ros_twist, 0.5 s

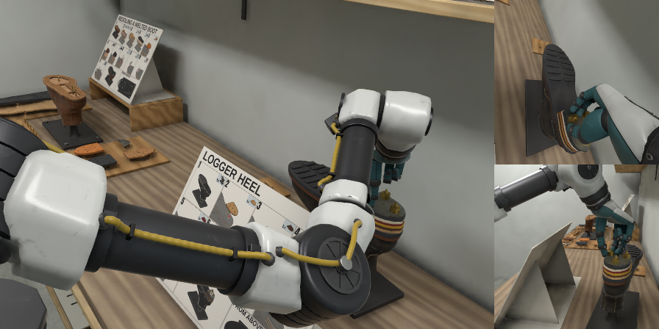R 497 -591 238, -1 -1 -100, 100 -6 -1, 20, tips 15 29 125, 24 64 125, 6 64 125, -10 41 63, -21 39 58. Base. Camera -270 -427 658, 89 9 -44, 12 -99 4

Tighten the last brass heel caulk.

twist: {linear: {x: 0.003, y: -0.003, z: 0.000}, angular: {x: 0.01, y: 0.00, z: 1.17}}
gripper: {position: 0.020}
thumb: {thumb_x: 0.000, thumb_y: 0.000, thumb_z: 0.000}
index: {index_x: 0.000, index_y: 0.000, index_z: 0.000}
middle: {middle_x: 0.000, middle_y: 0.000, middle_z: 0.000}
ring: {ring_x: 0.000, ring_y: 0.000, ring_z: 0.002}
little: {little_x: 0.000, little_y: 0.000, little_z: 0.000}
cmd_vel: {linear: {x: 0.000, y: 0.000}, angular: {z: 0.000}}
